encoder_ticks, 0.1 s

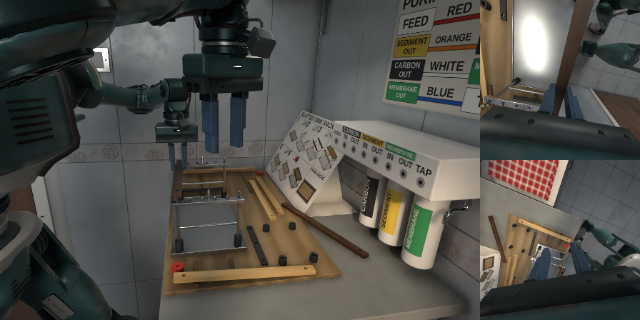R joints 109 33 -85 101 -72 101 -58, 421 -111 326, 1 0 -100, -78 -63 -1, 38. L joints 53 68 -52 137 83 -101 -22, 311 257 161, 1 0 -100, -100 -8 -1, 19. Torso joints 404. Base. Camera 398 -526 432, 11 95 -31, 99 -10 3
3286,2424,1081,3201,1234,3200,1385,38,2656,2826,1456,3604,2996,893,1796,19,404,0,0,2048

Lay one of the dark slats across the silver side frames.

3286,2424,1081,3200,1234,3200,1385,38,2652,2827,1454,3604,2992,898,1794,0,404,0,0,2048
